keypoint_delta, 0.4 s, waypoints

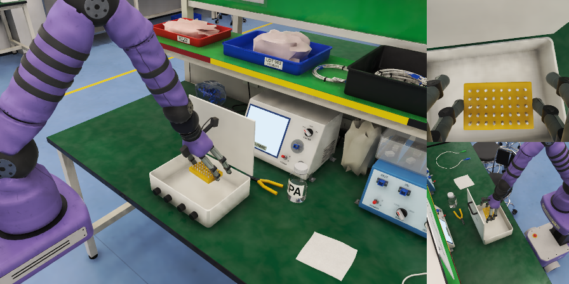R -15 639 860, 30 91 27, 68 0 -73, 115, tips 18 -65 147, 18 66 146, -18 51 149, -18 -51 149. Camera 1504, 0 54 84, 100 0 0

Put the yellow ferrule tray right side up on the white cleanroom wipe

R576486446519498502495500482t500500500m500490500r500511501
